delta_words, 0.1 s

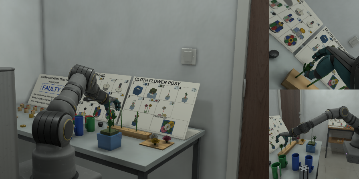R -104 386 1590, 22 92 32, 56 -39 73, 46, tips 13 10 104, 18 69 105, 3 69 105. Base. Camera 491, 0 16 99, 100 -2 0

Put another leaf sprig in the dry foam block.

R left 1 down 18 tipaway 0 open 1t500500500i500500500 B500500500
